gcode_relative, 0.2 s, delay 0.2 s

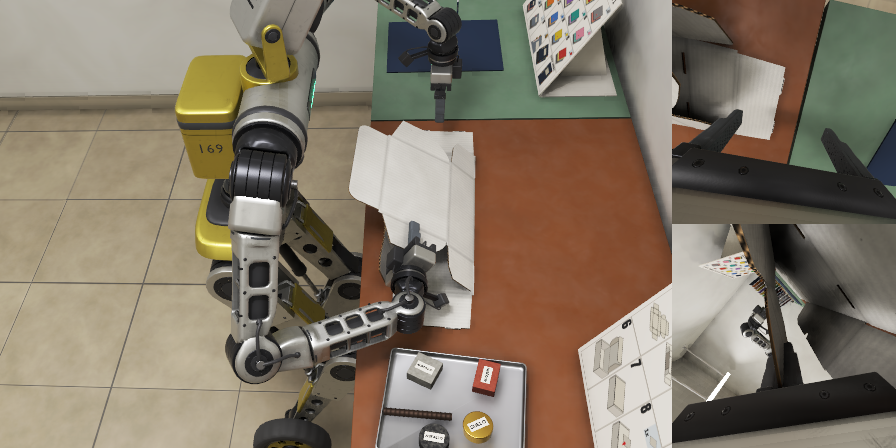R 292 -67 98, 4 100 -3, -52 -1 -86, 3. L 356 353 86, 0 0 -100, 6 100 0, 110. Base. Camera 298 -1066 1221, -11 67 -74, 99 8 -7

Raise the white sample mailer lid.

T1 G91 G1 X-5.0 Y0.0 Z-8.1 A-0.9 B-3.6 C0.4 S0.0
